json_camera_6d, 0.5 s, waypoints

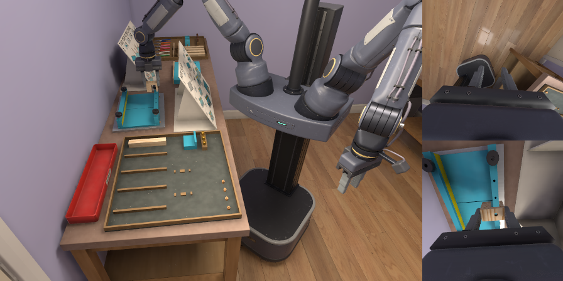R -277 -266 1257, 0 79 62, 99 -10 12, 49. L 389 127 761, 0 79 62, -90 27 -34, 39. Base. Camera 713, 0 -78 -62
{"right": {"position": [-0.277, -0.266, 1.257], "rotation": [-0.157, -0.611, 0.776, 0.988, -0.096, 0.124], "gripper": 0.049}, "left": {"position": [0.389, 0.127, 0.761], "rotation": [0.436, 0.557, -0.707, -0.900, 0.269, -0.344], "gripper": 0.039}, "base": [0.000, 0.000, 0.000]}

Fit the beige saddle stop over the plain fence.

{"right": {"position": [-0.286, -0.271, 1.324], "rotation": [-0.165, -0.613, 0.772, 0.986, -0.097, 0.134], "gripper": 0.041}, "left": {"position": [0.389, 0.127, 0.761], "rotation": [0.438, 0.556, -0.706, -0.899, 0.270, -0.345], "gripper": 0.039}, "base": [0.000, 0.000, 0.000]}
